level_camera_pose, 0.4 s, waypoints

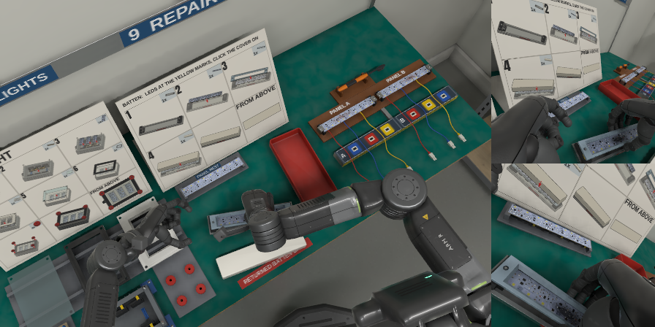R 16 1162 375, 0 100 0, -17 0 98, 34, tips 15 22 124, 21 70 125, 4 71 125, -13 71 122, -27 68 109. L -138 1088 326, 79 62 3, 4 0 -100, 43, tips 15 -7 118, 15 -86 119, 6 -44 75, -10 -41 66, -21 -39 60. Base. Camera 1191, 0 91 41, 100 0 0
R504790344500600500483500598034t500500500i500500500m500500500r500500500l500500500 L466772331579562503504500400043t500500500i500500500m500500500r500500500l500500500 B500500500

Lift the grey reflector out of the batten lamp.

R504788344500600500483500599019t501511498i500495499m500497499r500499500l500499500 L466772331579562503504500400026t501488488i501512488l500501499
